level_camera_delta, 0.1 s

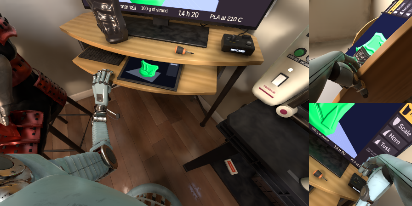R 208 56 370, 0 100 0, 30 0 95, 108, tips 16 23 126, 25 155 127, 7 155 127, -11 156 122, -28 156 103. L -238 472 522, 17 24 96, -4 97 -24, 26, tips 16 -68 127, 25 -110 127, 7 -111 128, -11 -110 122, -28 -107 106. Head 18 53. Camera 459, 0 80 59, 100 0 0

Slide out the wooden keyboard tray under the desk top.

R501501500500500500500 L498501494497500500485t501486497i499511498m500509498r500502500l500500500
